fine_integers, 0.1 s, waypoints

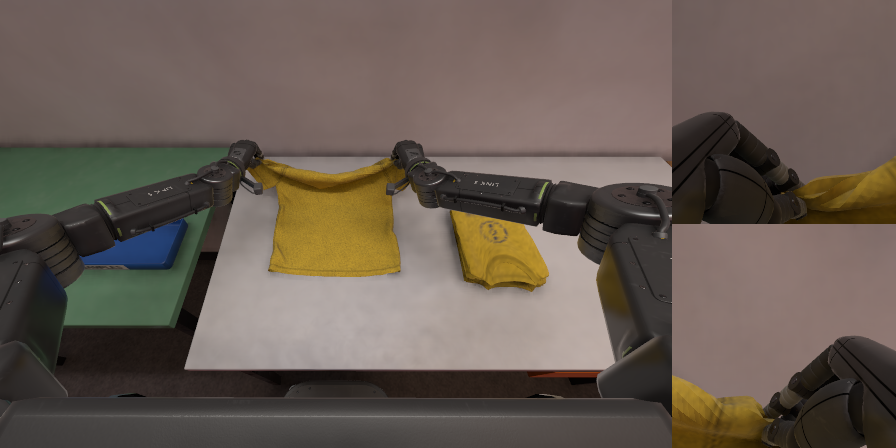R 693 -163 966, 60 9 -79, 79 11 61, 0, tips 12 32 104, 19 43 106, 4 44 108, -11 39 103, -23 40 92. L 697 215 962, 60 -10 -80, -79 13 -61, 0, tips 13 -33 104, 19 -42 106, 3 -40 105, -10 -39 102, -23 -40 92. Base. Head 0 54. Camera 128 0 1453, 58 0 -82, 0 -100 0
69256,-16278,96557,17277,19897,6839,0,1163,3184,10425,1867,4336,10592,350,4428,10771,-1096,3917,10256,-2349,3969,9154,69744,21517,96183,-17084,20158,-6845,0,1276,-3327,10409,1896,-4227,10559,297,-4033,10519,-1047,-3861,10246,-2334,-3961,9201,0,0,0,17,9498

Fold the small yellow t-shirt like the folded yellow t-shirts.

71045,-16263,94670,17008,19496,7248,0,1981,7450,7329,1373,1511,8879,456,2578,9646,-1075,3881,10238,-2342,3965,9154,71587,21458,94300,-16773,19765,-7349,0,2000,-7481,7306,1320,-1467,8834,492,-2695,9681,-1047,-3855,10246,-2328,-3957,9201,14,-3,0,49,9417
